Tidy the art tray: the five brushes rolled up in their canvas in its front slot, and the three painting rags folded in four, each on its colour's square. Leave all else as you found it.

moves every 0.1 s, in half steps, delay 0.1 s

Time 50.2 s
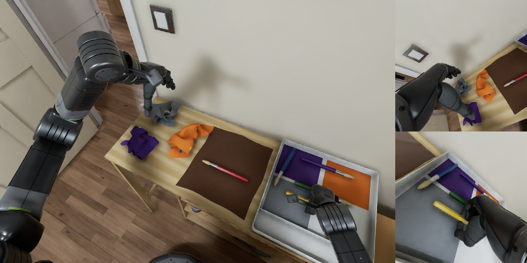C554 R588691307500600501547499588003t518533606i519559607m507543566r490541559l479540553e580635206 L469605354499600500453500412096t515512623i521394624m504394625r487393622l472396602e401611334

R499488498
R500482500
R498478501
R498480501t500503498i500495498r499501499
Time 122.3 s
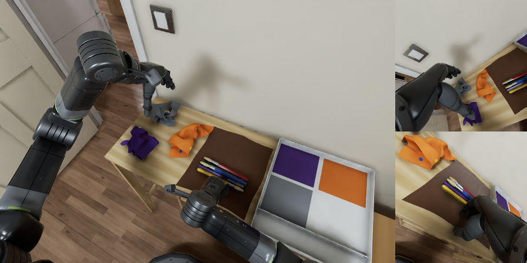C554 R503687315501600502547498588019t515523625i515571625m506543574r490541566l479539559e556648246 L469605355499600500453500412096t515512623i521394624m504394625r487393622l472396602e401611334

hold
Rt500502500i500499500
R502500499t500506500i500496500
R504500505
R507500508t500507499i500496500
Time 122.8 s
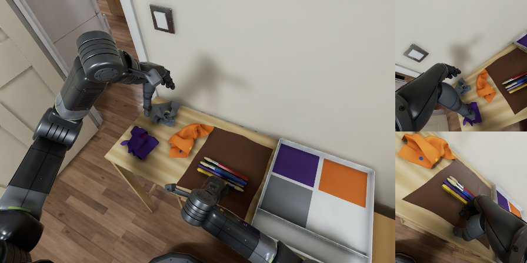C554 R503687315501600501547499588018t515523625i515570625m506543574r490541566l479539559e556648246 L469605355500600500453500412096t515512623i521394624m504394625r487393622l472396602e401611334

R507500508t500507499i500496500
R505500507i500496500
R505500507t500504500i500496500
Rt500503500i500496500
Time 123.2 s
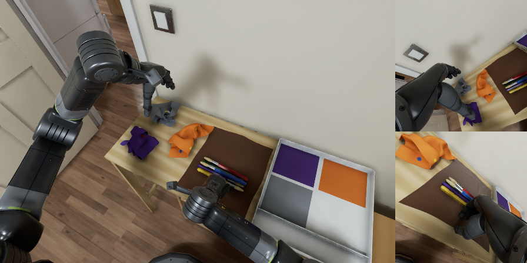C554 R505687316501600500547499588009t515530624i516564625m506543574r490541566l479539559e556647247 L469605355499600500453500412096t515512623i521394624m504394625r487393622l472396602e401611334

Rt500504500i500496500
Rt500505500i500496500
Rt500505500i500496500
Rt500506499i500496500
